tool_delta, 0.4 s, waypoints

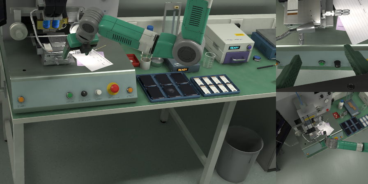R -126 842 1451, -25 87 43, 86 0 51, 82. Camera 951, 8 56 82, 99 -14 0

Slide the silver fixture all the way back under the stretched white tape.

R506503483501493498500
